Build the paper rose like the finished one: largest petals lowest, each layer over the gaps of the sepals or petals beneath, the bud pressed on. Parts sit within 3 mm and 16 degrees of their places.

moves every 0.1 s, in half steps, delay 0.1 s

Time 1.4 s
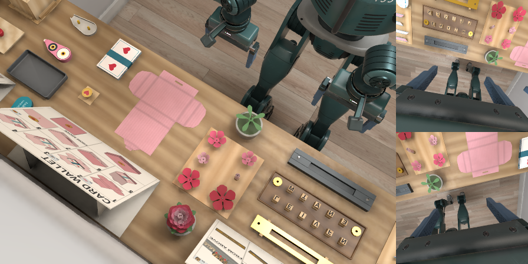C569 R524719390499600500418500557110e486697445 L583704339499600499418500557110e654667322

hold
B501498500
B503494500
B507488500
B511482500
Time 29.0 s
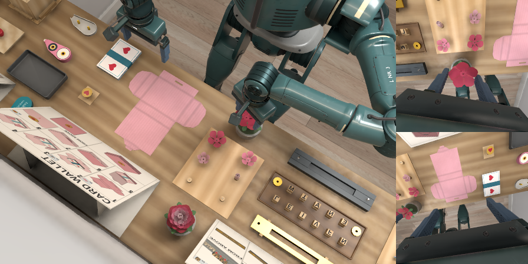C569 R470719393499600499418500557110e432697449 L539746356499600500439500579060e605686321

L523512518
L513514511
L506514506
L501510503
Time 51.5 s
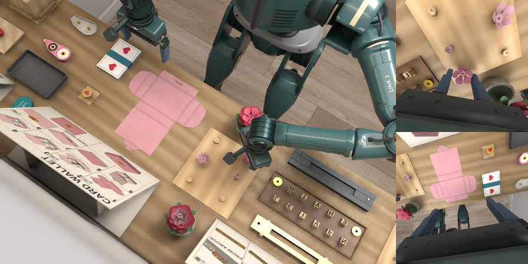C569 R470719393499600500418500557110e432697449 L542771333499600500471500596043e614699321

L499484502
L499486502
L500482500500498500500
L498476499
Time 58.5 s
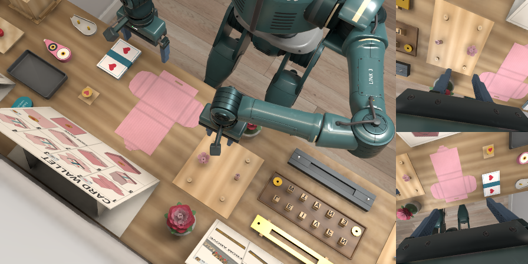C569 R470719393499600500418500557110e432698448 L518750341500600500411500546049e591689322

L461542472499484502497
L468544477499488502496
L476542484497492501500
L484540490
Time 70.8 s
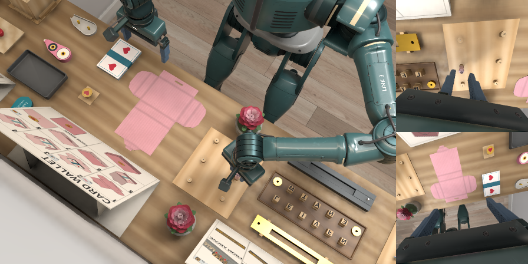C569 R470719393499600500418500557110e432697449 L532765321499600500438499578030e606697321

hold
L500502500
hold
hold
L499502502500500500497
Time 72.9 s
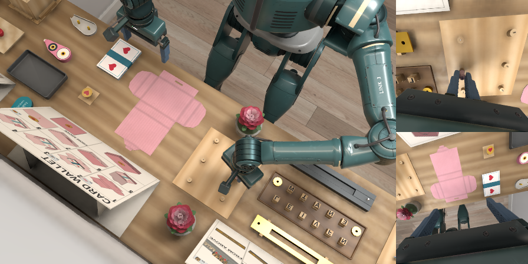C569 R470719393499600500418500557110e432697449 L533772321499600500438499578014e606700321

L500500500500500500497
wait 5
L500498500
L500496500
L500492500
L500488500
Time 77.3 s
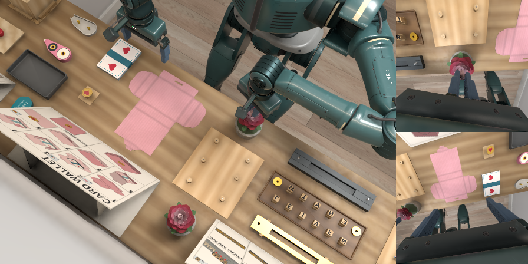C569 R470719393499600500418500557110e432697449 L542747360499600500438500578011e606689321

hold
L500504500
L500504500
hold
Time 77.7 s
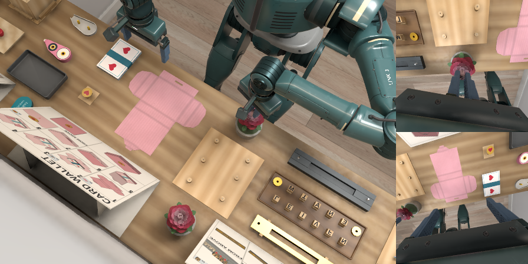C569 R470719393499600500418500557110e432697449 L543748360499600500438500578011e607689321

hold
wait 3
L500502500
hold
L500504500
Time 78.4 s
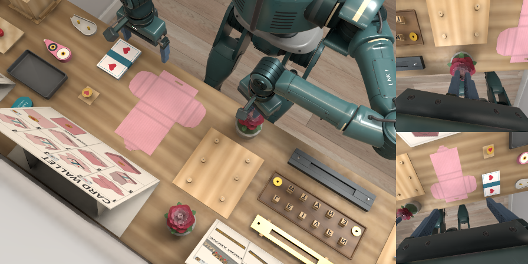C569 R470719393499600500418500557110e432697449 L543749360499600500438500578011e607689321

L500504500
L499506502
hold
L499504502
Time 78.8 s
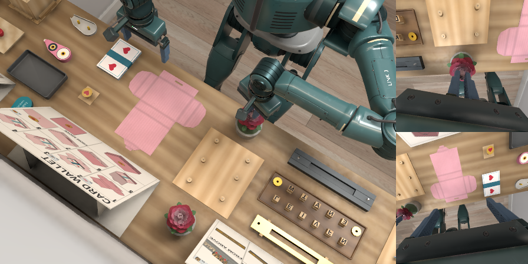C569 R470719393499600500418500557110e432697449 L543750360499600500438500578011e606690321

L500504500
L500504500
L500504500
L500504500
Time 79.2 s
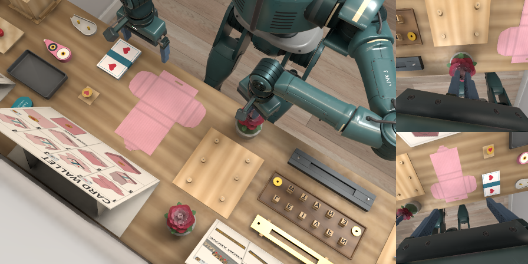C569 R470719393499600500418500557110e432697449 L543750360499600500438500578011e606690321

hold
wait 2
L500502500
hold
L500504500
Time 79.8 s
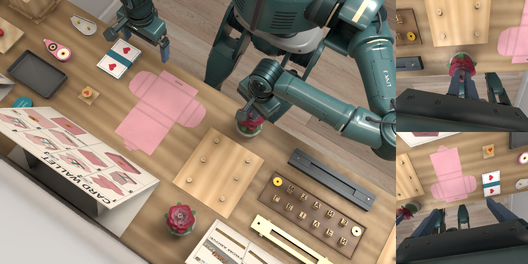C569 R470719393499600500418500557110e432697449 L543751360499600500438500578011e606690321

hold
L501504498
L501504498
L500504500
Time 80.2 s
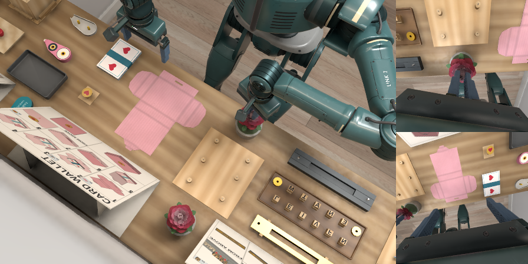C569 R470719393499600500418500557110e432697449 L543752360499600500438500578011e606691321

L501506498e500494500
hold
L500506500
L501508498
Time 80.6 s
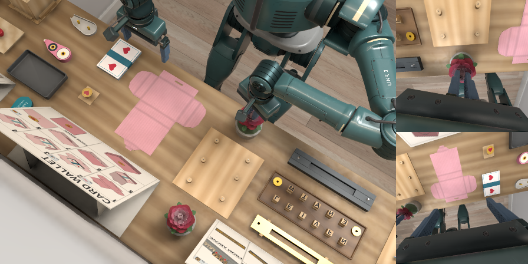C569 R470719394499600499418500557110e432697449 L543752360499600500438500578011e606690321

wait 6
L501508498500500500497
hold
hold
L501510498
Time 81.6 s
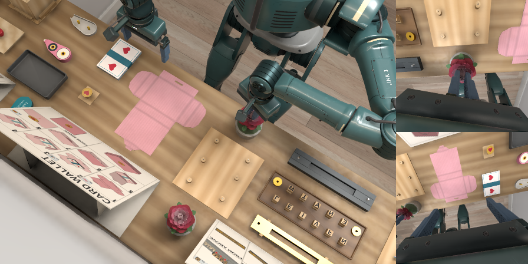C569 R470719394499600499418500557110e432697449 L543752360499600500438500578011e606690321

hold
L501512498
hold
L500512500
hold
hold
hold
L502508501
L502506501
L502502501
L502500501
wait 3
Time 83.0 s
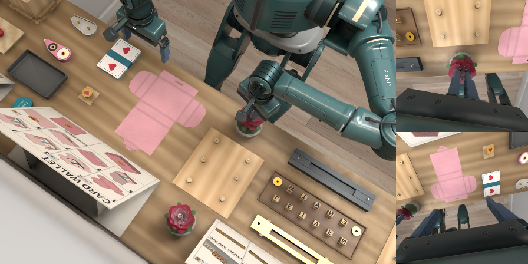C569 R470719393499600500418500557110e432697449 L543752360499600499438500578011e606690321

hold
L502498501
hold
L500496500
L498494499
L498492499
hold
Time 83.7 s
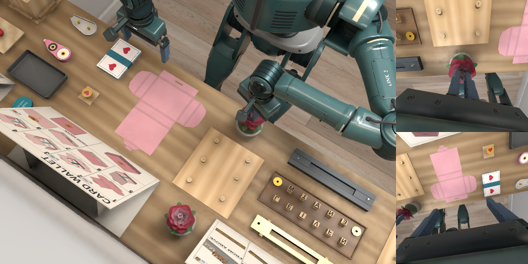C569 R470719393499600500418500557110e432697449 L543752360499600500438500578011e606690321

L500494500
hold
hold
hold
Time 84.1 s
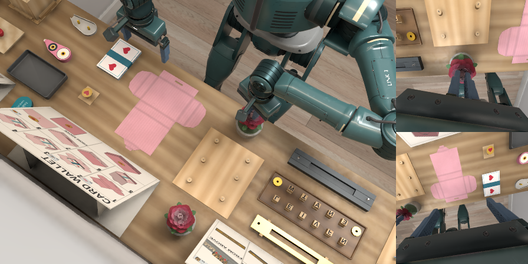C569 R470719393499600500418500557110e432697449 L543751360499600500438500578011e606690321

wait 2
L500500500
hold
L502502501
L500502500
L500502500
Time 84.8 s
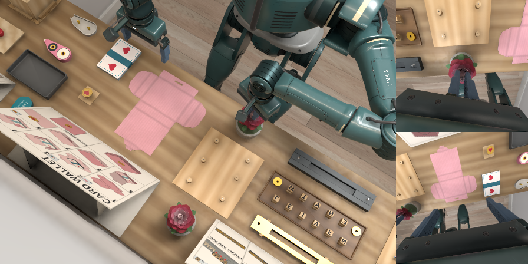C569 R470719393499600500418500557110e432697449 L543752360499600500438500578011e607690321

hold
L500500500500500500508
hold
hold
hold
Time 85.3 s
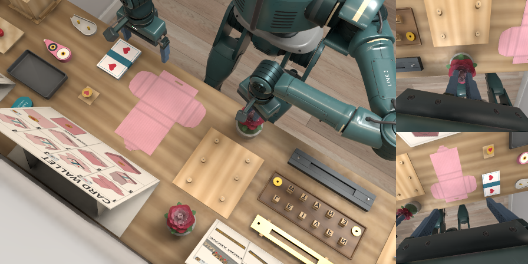C569 R470719393499600500418500557110e432697449 L543752360499600500438500578019e606690321

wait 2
L500498500
L500492500
L500486500
L499480502
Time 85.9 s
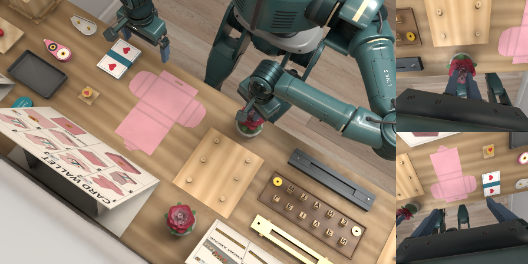C569 R470719393499600500418500557110e432697449 L543751360499600500438500578019e607690321

L499472502
L500468500500500500515
L501464498500498500500
L500460494500494500525
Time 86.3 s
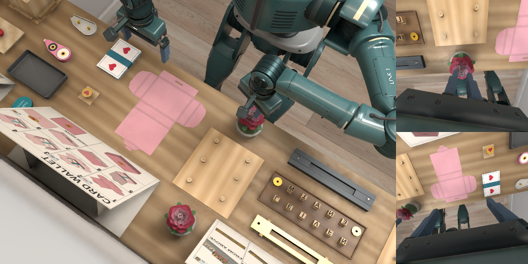C569 R470719393499600500418500557110e432697449 L543746360499600500438500578024e607687321

L497458491500492500500
L498460487500492500522
L499464485500492500500
L499466483500490500521
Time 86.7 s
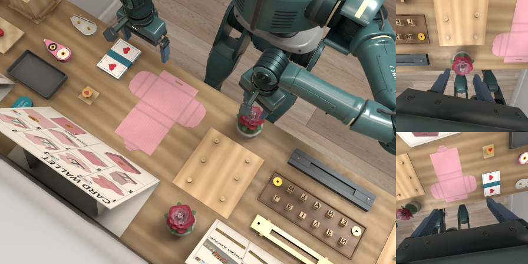C569 R470719393499600500418500557110e432697449 L542738359499600500434499575058e608684322

L498470480500490500500
L498474480500492500522
L499478483501492498500
L499480485500494500522
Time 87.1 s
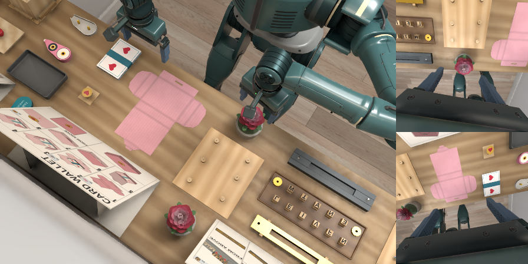C569 R470719393499600500418500557110e432697449 L542731355499600500429499571088e610681322

L499486489500496500500
L501494492500496500500e503490503
L499498496
hold
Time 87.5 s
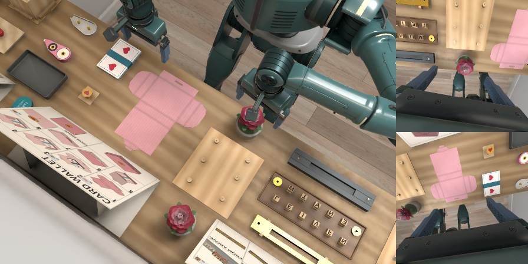C569 R470719393499600500418500557110e432697449 L542728352499600500427499568110e611680323

hold
hold
hold
hold
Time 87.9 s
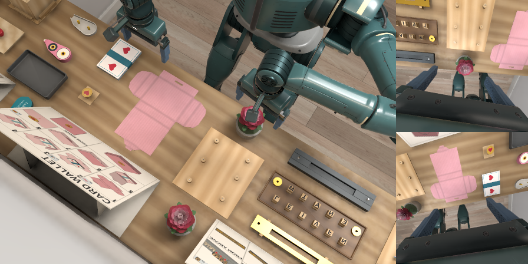C569 R470719393499600500418500557110e432697449 L542728352499600500426499568110e611679323

hold
hold
hold
hold
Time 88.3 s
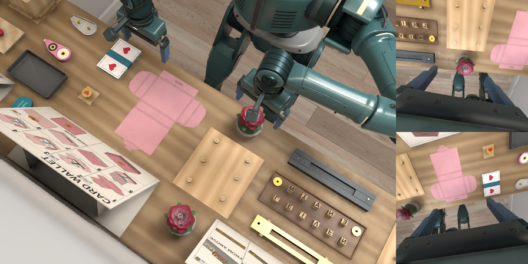C569 R470719393499600500418500557110e432697449 L542728352499600500426499568110e611679323

done
